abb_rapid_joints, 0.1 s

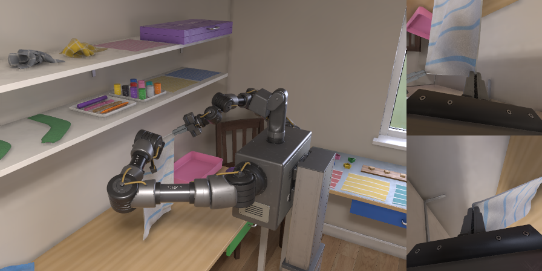R joints 103 44 -86 123 -57 -35 46, 613 -152 462, 80 38 -46, -42 -20 -89, 2. L joints 87 40 -63 121 -64 -31 113, 610 116 462, 73 -50 -46, 62 77 16, 3. Torso joints 792. Base. Camera -364 1251 1152, 47 -80 -38, -86 -51 2
T_ROB_R: MoveAbsJ [102.9,43.7,-85.6,123.5,-56.5,-34.6,46.0], vmax, fine, tool0;
T_ROB_R: g_MoveTo 2.2;
T_ROB_L: MoveAbsJ [86.8,40.0,-63.3,120.6,-63.8,-31.4,113.2], vmax, fine, tool0;
T_ROB_L: g_MoveTo 3.2;
Set_torso [792.1];
Set_base [0.0,0.0,0.0];

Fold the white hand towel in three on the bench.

T_ROB_R: MoveAbsJ [105.6,42.8,-88.5,127.1,-61.7,-32.1,53.8], vmax, fine, tool0;
T_ROB_R: g_MoveTo 0.5;
T_ROB_L: MoveAbsJ [89.8,39.3,-66.2,124.2,-70.2,-29.2,121.9], vmax, fine, tool0;
T_ROB_L: g_MoveTo 1.6;
